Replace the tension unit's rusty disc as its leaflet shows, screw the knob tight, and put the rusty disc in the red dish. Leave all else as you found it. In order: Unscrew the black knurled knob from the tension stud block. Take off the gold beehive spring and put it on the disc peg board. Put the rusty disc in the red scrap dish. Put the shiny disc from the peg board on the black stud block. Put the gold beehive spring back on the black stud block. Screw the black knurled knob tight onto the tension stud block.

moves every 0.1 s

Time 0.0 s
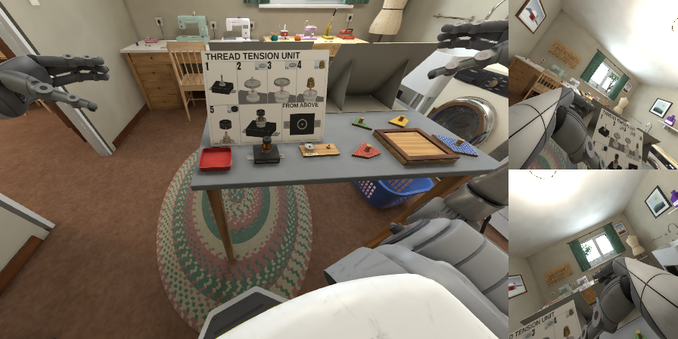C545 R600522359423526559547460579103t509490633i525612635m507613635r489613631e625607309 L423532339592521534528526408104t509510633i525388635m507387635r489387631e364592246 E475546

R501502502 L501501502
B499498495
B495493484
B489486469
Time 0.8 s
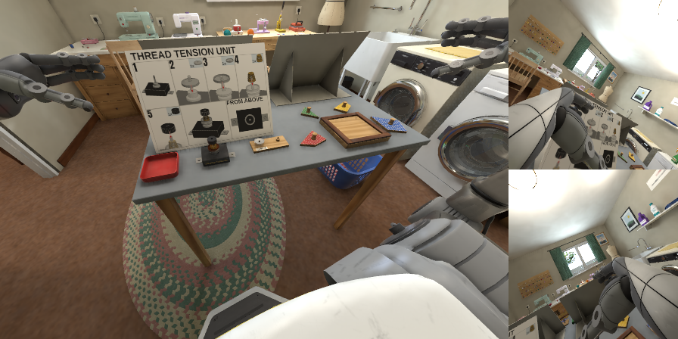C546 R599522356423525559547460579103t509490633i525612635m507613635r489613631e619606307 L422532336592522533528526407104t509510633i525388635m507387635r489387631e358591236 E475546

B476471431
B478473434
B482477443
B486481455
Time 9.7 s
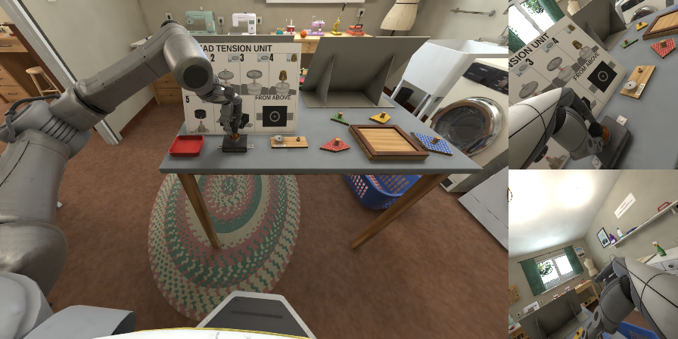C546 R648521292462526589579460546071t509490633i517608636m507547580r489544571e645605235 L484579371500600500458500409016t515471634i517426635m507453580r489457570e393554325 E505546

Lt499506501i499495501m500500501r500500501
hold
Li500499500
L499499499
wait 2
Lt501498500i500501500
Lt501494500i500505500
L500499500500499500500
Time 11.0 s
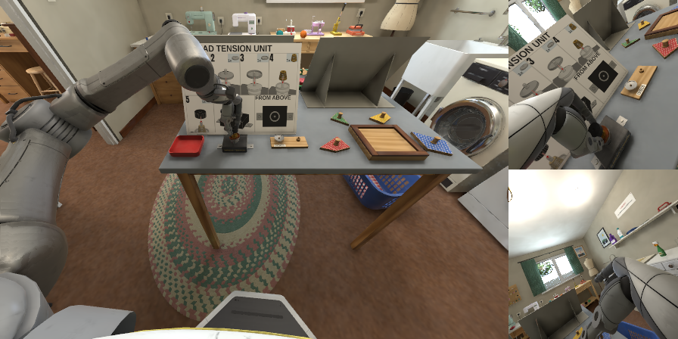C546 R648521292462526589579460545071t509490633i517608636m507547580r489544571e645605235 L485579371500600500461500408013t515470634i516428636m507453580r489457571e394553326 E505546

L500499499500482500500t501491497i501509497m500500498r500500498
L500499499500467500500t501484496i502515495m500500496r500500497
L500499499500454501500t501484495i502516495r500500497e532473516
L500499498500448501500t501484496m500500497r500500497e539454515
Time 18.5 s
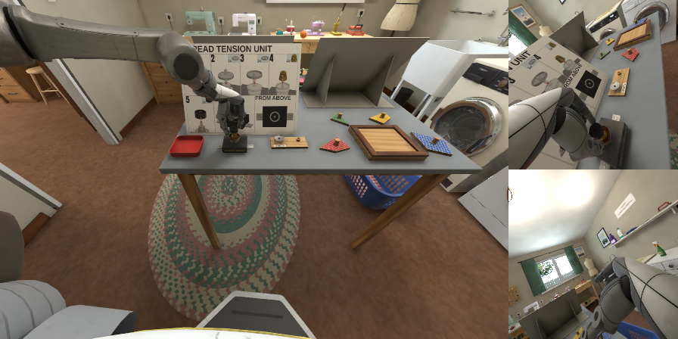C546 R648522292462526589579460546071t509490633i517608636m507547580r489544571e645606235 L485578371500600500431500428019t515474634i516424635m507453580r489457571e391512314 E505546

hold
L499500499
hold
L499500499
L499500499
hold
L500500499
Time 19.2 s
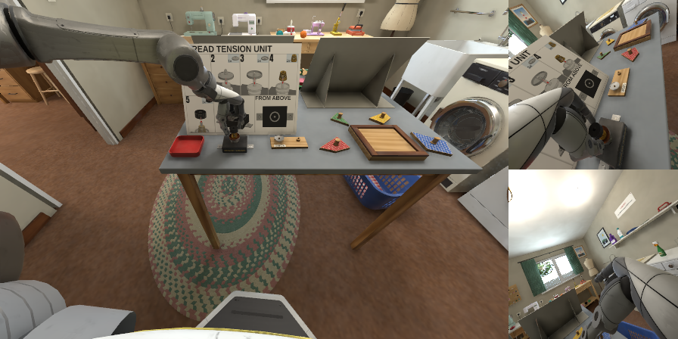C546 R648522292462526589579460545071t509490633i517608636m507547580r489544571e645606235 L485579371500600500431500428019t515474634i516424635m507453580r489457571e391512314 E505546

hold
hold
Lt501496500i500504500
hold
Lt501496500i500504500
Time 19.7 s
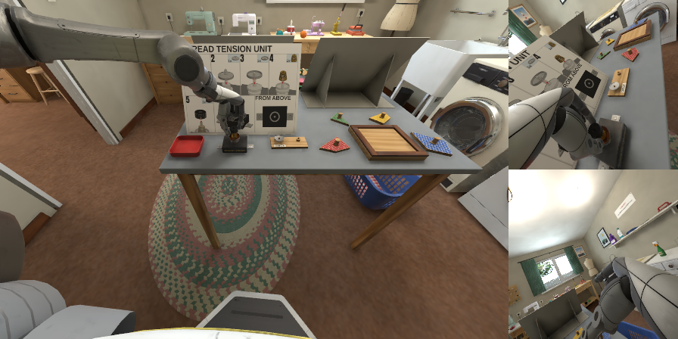C546 R648522292462526589579460545071t509490633i517608636m507547580r489544571e645606235 L485579371500600500431500428015t515471634i516427635m507453580r489457571e391512314 E505546

L499499499500499500500t500497500i500505500
L499499499500498500500t500501500
L499499499500498500500t500499500i500502500e503495499
L499499499500492500500t500492498i501508498m500500498r500500498
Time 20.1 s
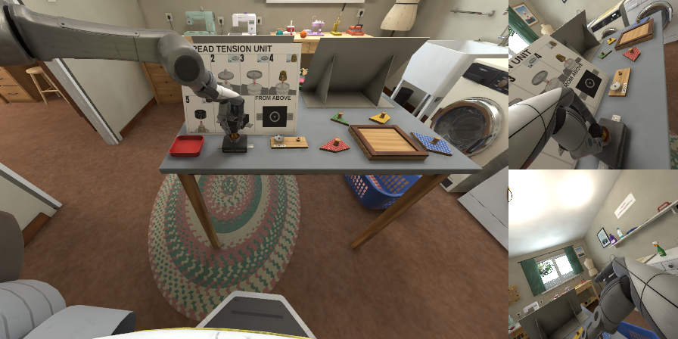C546 R648522292462526589579460545071t509490633i517608636m507547580r489544571e645606235 L485579371500600500432500426014t515471634i516429636m507453580r489457571e392511314 E505546

L499499499500485500500t501485496i502514495m500500496r500500497
L499500498500473500500t501483495i502516494r500500497
L499499498500460500500t501483495i502517495m500500497r500500497
L499498499501452501500t501484496i503517495m500500497r500500497
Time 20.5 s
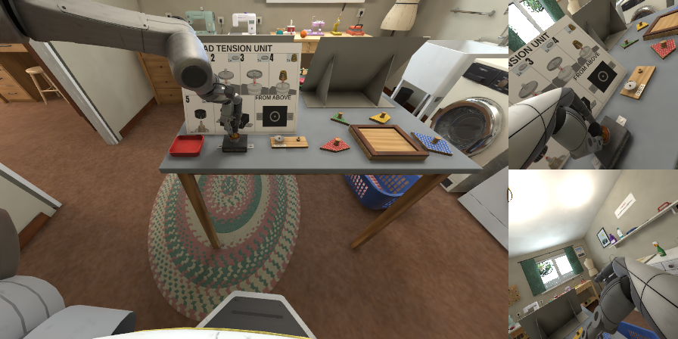C546 R648521292462526589579460545071t509490633i517608636m507547580r489544571e646605235 L485579371501600499467499406011t516468633i516429635m507453576r489457568e400502313 E505546

L500498499501449501500t501485496m500500497r500500497e551473509
L500498499501449501500t501485496m500500497r500500497
L500499499500449501500t501484496m500500497r500499497
L500499499500448501500t501484495m500500497r500499497e555493514
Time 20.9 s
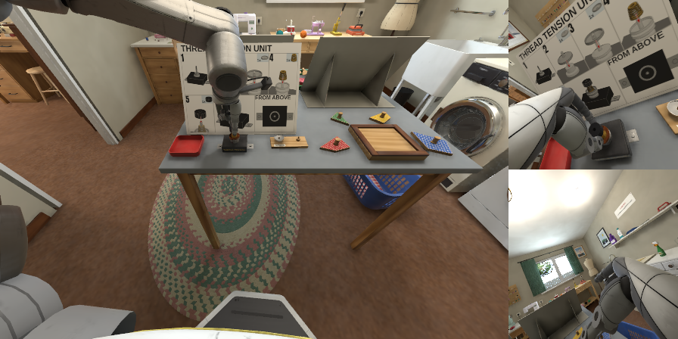C546 R648521292462526589580460545071t509490633i517608636m507547580r489544571e645605235 L485579371501600500541499409011t515469634i517430635m507453572r489456564e420493318 E505546

L500499499500449502500t501483495m500500497
L500499499500449502500t501483495m500499497r500499498
L499499500500449501500t501483495
L499499500500449500500t501483495r500499499e535516513
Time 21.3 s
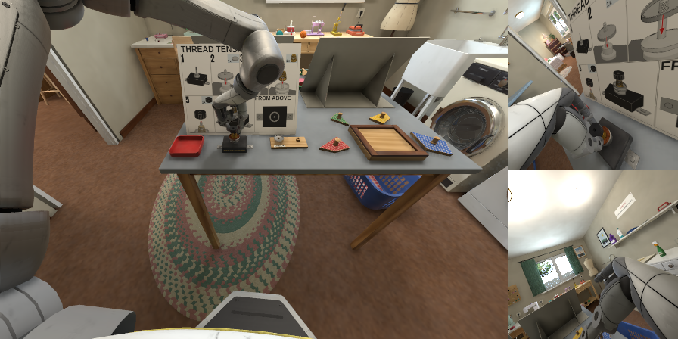C546 R648522292462526589580460545071t509490633i517608636m507547580r489544571e645606235 L484579371500600500593500463012t515469634i517431635m507452568r489455561e438495324 E505546

L499499499499448500500t501483495m500499499r500498499
L499499499499449500500t501483495
L499499500500449500500t502483495
L499499500500449500500t502482495
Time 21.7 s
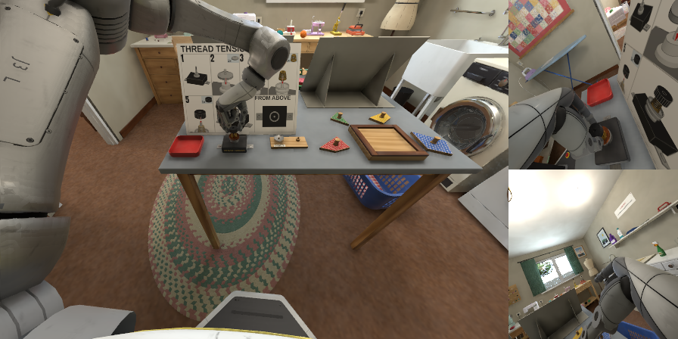C546 R648522292462526589580460545071t509490633i517608636m507547580r489544571e645605235 L484579371500600501592500539012t515469634i517431635m507451568r489453560e446504329 E505546

L499499499499449500500t502483495e501523511
L499499499499449499500t502483495
L499499499500449499500t502483495
L498499500500449499500t502483495
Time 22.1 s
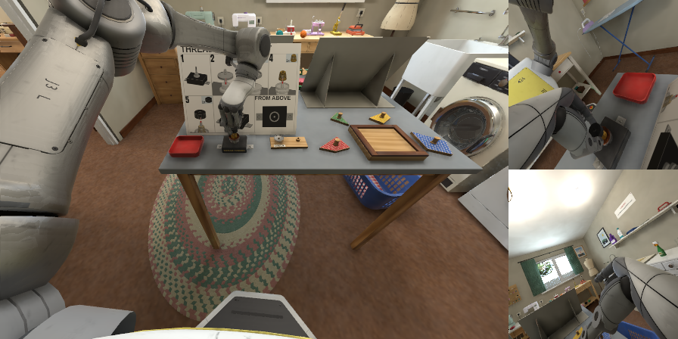C546 R648522292462526589579460546071t509490633i517608636m507547580r489544571e645606235 L485579370499600500539500592012t515469634i517431635m507451567r489453560e442512333 E505546

L498499500500448499500t502483495e472508501
L498499499500448499500t502483495
L498499499500449498500t502483495
L498499499500449498500t502483495
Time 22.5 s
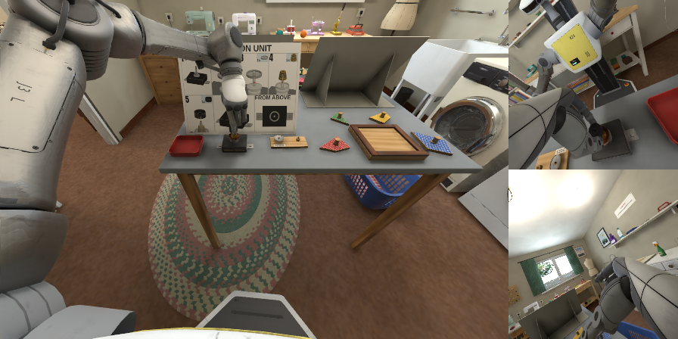C546 R648521292462526589579460546071t509490633i517608636m507547580r489544571e645605235 L485578371498600500464499593012t515469634i517431635m507451567r489453560e428513331 E505546

L498499499500448498500t502483495e456488483
L498499499500448498500t502483495
L498498499501449498500t502483495
L498498499501456498500t502483495i502515496
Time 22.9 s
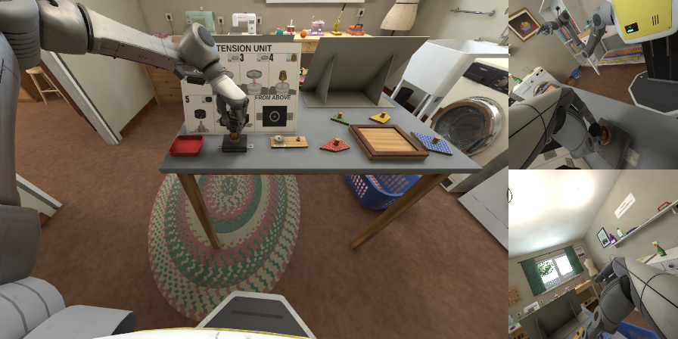C546 R648521292462525589579460546071t509490633i517608636m507547580r489544571e645605235 L485578371498600500409499542012t515469634i517431635m507451567r489453560e410506322 E505546

L498499499501465498500t502483495
L498499499500479498500t502483495
L498499499500491498500t502483495i502516495
L499499499t502484495
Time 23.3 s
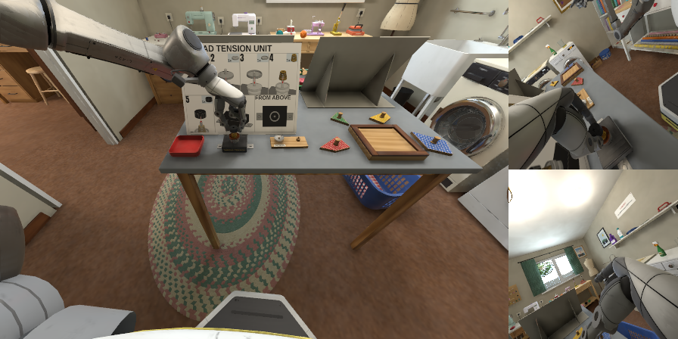C546 R648521292462526589579460546071t509490633i517608636m507547580r489544571e645605235 L485578371500600499400500508011t516468634i517430635m507451567r489453560e404502317 E505546

Lt501484495
Lt501485496i502515496
L499499499501501500500t501493498i501507498
L499499499501502500500t500501500i501500500
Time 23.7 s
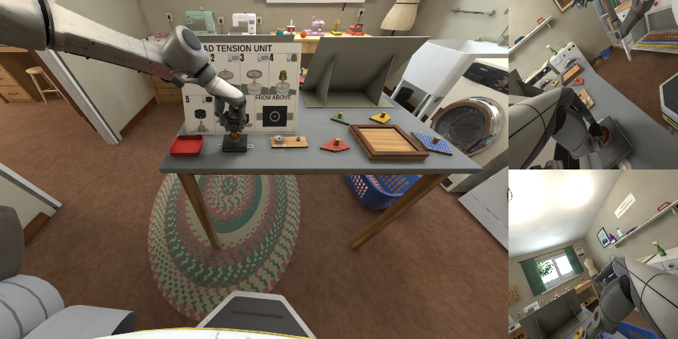C546 R648521292462526589579460545071t509490633i517608636m507547580r489544571e645605235 L485578371500600500400500509012t515469634i516430635m507451567r489453560e404502317 E505546

L499499499500506500500i500499500
L499499499500511500500
L499499499500521500500t500501500i500499500
L499499499500533500500t500502500i500499500
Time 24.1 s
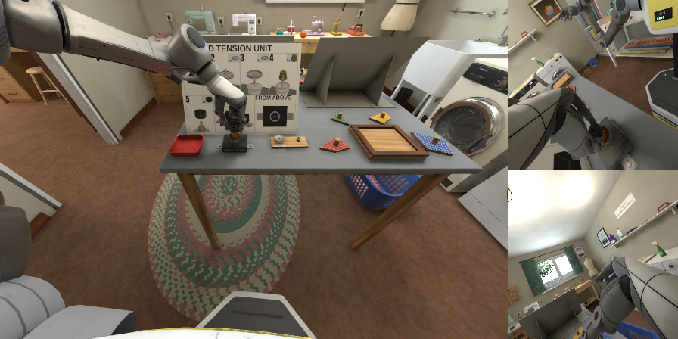C546 R648521292462526589579460545071t509490633i517608636m507547580r489544571e645605235 L485578371500600500406500533015t515471634i516427636m507451567r489453560e406505320 E505546

L499500500500543501500t499504500i500497500
L500501500500549501500t499503500m500500501r500501501
L500500499499552501500m500501504r500501503
L500499499499552501500m500502507r500503506e551512519
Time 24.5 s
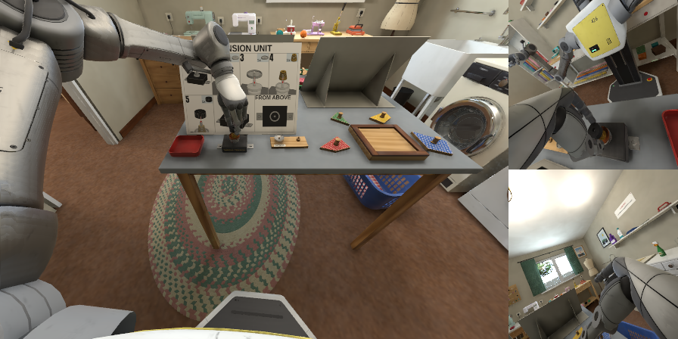C546 R648521292462526589580460545071t509490633i517608636m507547580r489544571e645605235 L484578371501600500453500588019t515474634i516425636m507452570r489454562e421513329 E505546

L500499499500552501500m499502508r500503507
L500499498500553501500m499500507r500502507
L500500498500553502500m500500502
L500499499501553502500m500500502r500500503
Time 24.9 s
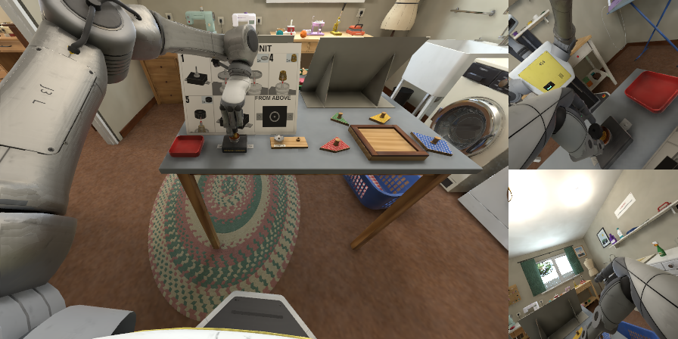C546 R648522292462526589580460545071t509490633i517608636m507547580r489544571e645606235 L485579371501600500529500596019t515474634i516424636m507453577r489457570e438515333 E505546

L500499499501552502500m500500502e529487495
L499498499500552502500
L499498499500553501500m500499502
L499499499501553501500
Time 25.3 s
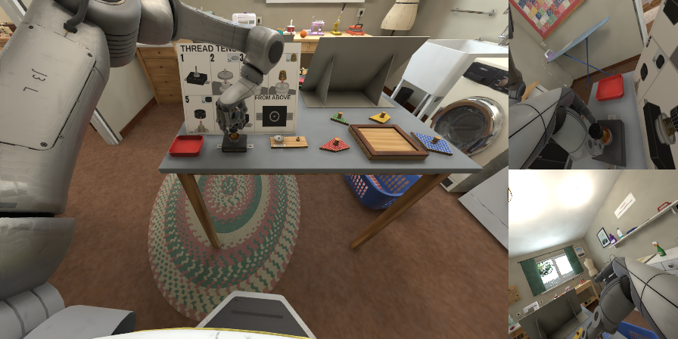C546 R648521292462526589579460545071t509490633i517608636m507547580r489544571e645605235 L484578371501600499589499546019t515474634i516424636m507453579r489457571e445508331 E505546

L499499499501553501500e498476488
L500498499501553501500
L499498499501552500500
L499499499500552500500e475482487
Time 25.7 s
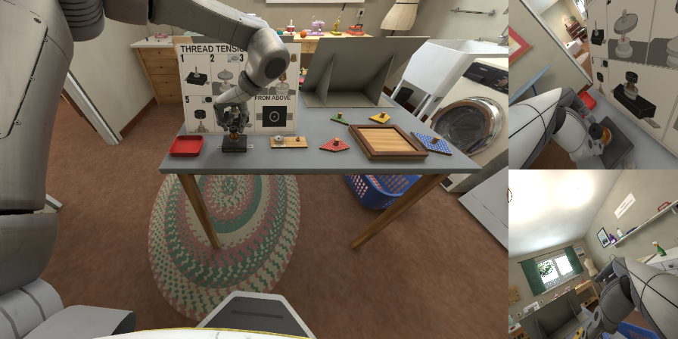C546 R648522292462525589579460546071t509490633i517608636m507547580r489544571e645605235 L484579371500600499595500470019t515474634i516424636m507453580r489457571e440498326 E505546

L499498499500552500500
L499498499501553500500
L499498499501553499500
L499499499500553499500e452502487
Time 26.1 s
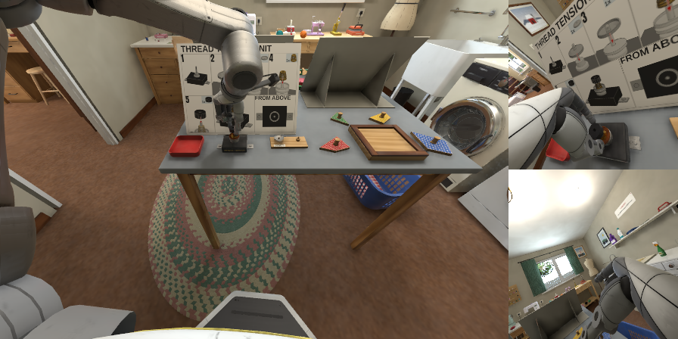C546 R648521292462525589579460546071t509490633i517608636m507547580r489544571e645605235 L484578371499600499545500411019t515474634i516424636m507453580r489457571e424494320 E505546

L499499499500552499500
L500499498500552498500
L499500499500552498500
L498500499500551498500e455528492
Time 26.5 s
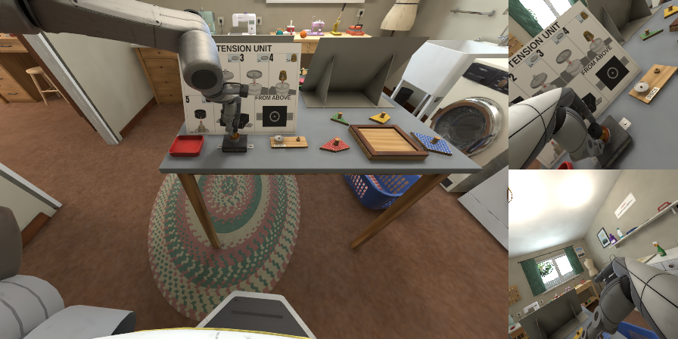C546 R648521292462525589579460546071t509490633i517608636m507547580r489544571e645605235 L485579371498600499469499405019t515474634i516424636m507453580r489457571e403501315 E505546

L498499499500544498500
L499498500501535498500
L499498501500523498500
hold
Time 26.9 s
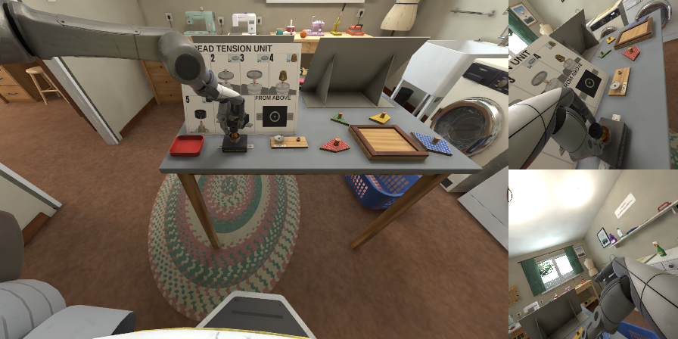C546 R648522292462526589579460546071t509490633i517608636m507547580r489544571e645606235 L485578371499600500431499428019t515474634i516424636m507453580r489457571e392511314 E505546

L499499499500502498500
hold
Li500501500
Lt500497500i500505500
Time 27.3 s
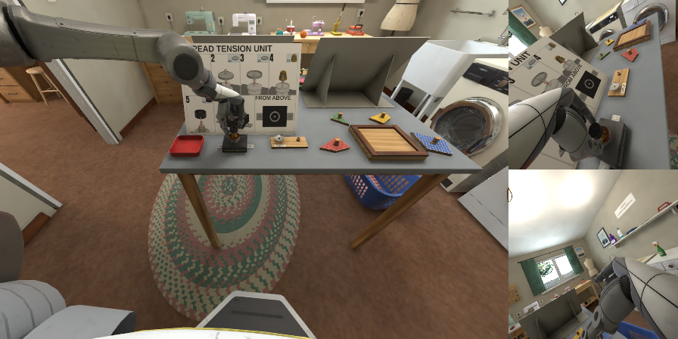C546 R648522292462526589579460545071t509490633i517608636m507547580r489544571e645606235 L485578371500600500430500428019t515474634i516424636m507453580r489457571e391512314 E505546

L499500499500499500500t501496500i500506500
Li500506499
L500499499t501496500i500502499
L499499499500499500500
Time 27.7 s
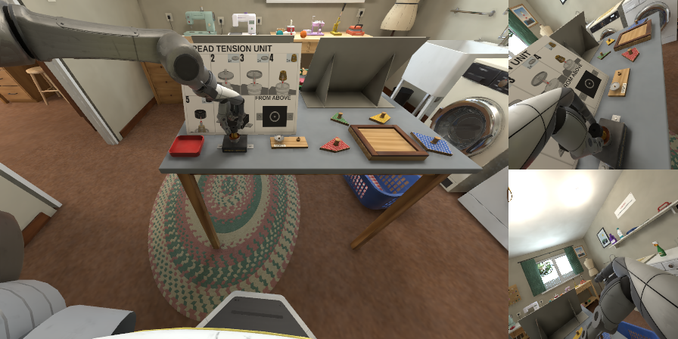C546 R648522292462526589579460545071t509490633i517608636m507547580r489544571e645606235 L485578371500600500431500427014t515470634i516428635m507453580r489457571e392512314 E505546

L499499499500498500500i501505499
L499499499500493500500t500492498i501511498m500500498r500499498
L499499499500487500500t501486496i502517496m500500496r500500497
L500499499500475500500t501484495i502518495r500500497
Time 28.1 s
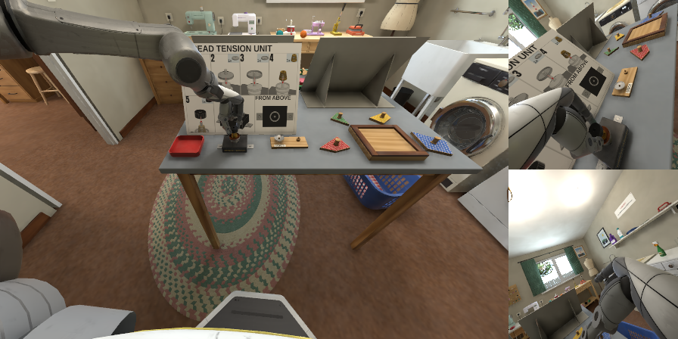C546 R648522292462526589579460545071t509490633i517608636m507547580r489544571e645606235 L485579371500600499443499418011t515469634i516430635m507453577r489456569e393509314 E505546

L499499498500462500500t501483495i503518494m500500497r500500497e530468501
L500499498501453500500t501484495m500500497r500500497
L500499499501450501500t501484496m500500497r500500497
L500498499500449501500t501484496i503518495m500500497r500499497e554479511
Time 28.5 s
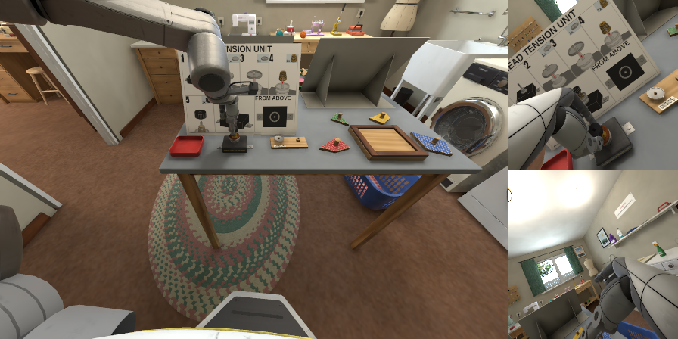C546 R648522292462526589580460545071t509490633i517608636m507547580r489544571e645606235 L485579371501600499509499400011t515469634i517431635m507452573r489456565e408497315 E505546

L499498499500448501500t501484496m500500497r500499497
L500499499500448502500t501483495i502517495m500500497r500499497
L500499499500448502500t502483495m500500497r500499497
L500499499500449501500t502483495m500500497e548504513
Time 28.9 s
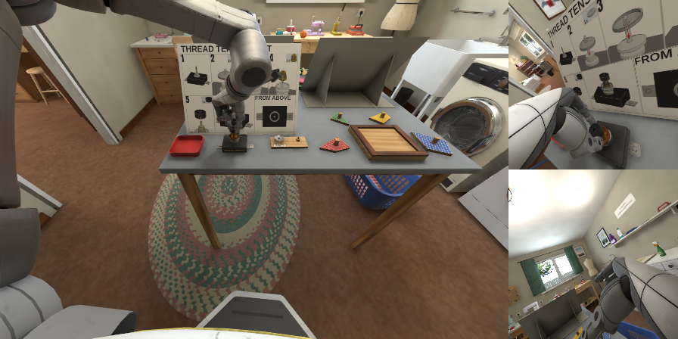C546 R648522292462526589580460545071t509490633i517608636m507547580r489544571e645606235 L485578371501600500577499436011t515469634i516431635m507452570r489455561e429493321 E505546

L499499499500449501500t502483495m500499498r500499499
L500499499500449501500t502483495r500499499
L500499499500449501500t502483495
L499499499500449500500t502483495
